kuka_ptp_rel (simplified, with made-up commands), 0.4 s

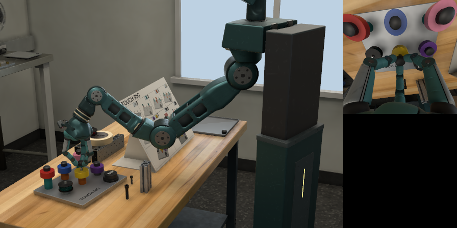R joints -42 44 86 15 -93 162, 469 391 101, 0 0 -100, -40 -92 0, 19, tips 0 -17 151, 16 9 152, -15 8 152. Torso joints 576. Base. Camera -832 1318 780, 65 -69 -31, -73 -68 -1

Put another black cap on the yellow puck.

PTP_REL {A1 -0.03, A2 -1.24, A3 -0.79, A4 -0.03, A5 1.96, A6 -0.51}
GRIP(3.8)
SET_thumb({thumb_x 0.0, thumb_y -7.5, thumb_z 3.1})
SET_index({index_x 8.1, index_y 7.0, index_z 5.2})
SET_middle({middle_x -7.0, middle_y 4.0, middle_z 4.0})
